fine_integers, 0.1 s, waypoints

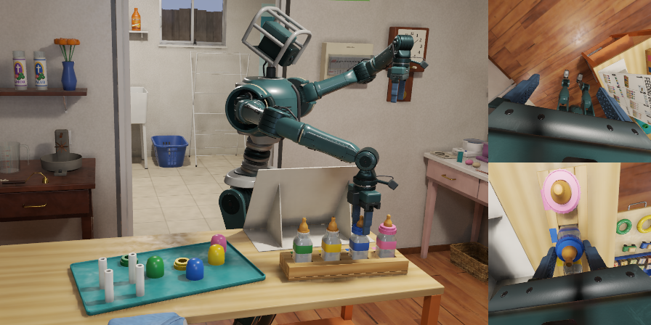R 555 -436 138, 0 0 -100, 72 -69 0, 50. L 494 176 458, 0 0 -100, 0 -100 0, 110. Base. Camera 916 -1865 689, -46 86 -25, 88 48 3
55492,-43623,13754,28847,12376,49,5050,49365,17614,45763,31412,22,4,11000,0,0,0

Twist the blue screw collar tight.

55553,-43599,13721,31351,-1347,-5,4065,49386,17604,45754,31413,25,2,11000,-15,-13,0
